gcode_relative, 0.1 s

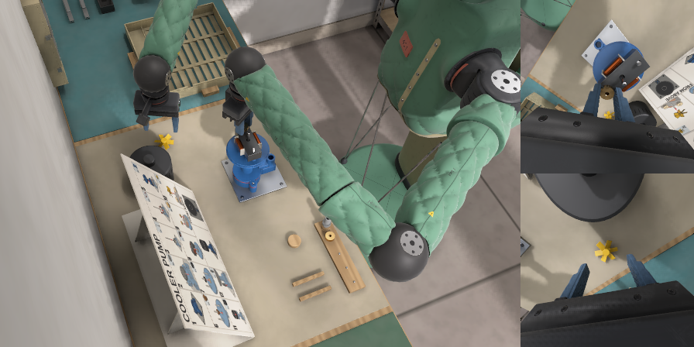R 871 -56 74, 0 0 -100, 92 -38 0, 68. L 689 93 191, -1 0 -100, 82 58 -1, 23. Base. Camera 987 878 1306, -22 -49 -85, -94 34 5

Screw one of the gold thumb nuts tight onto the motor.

T2 G91 G1 X0.6 Y0.4 Z0.0 A-0.1 B-0.2 C9.7 S33.5
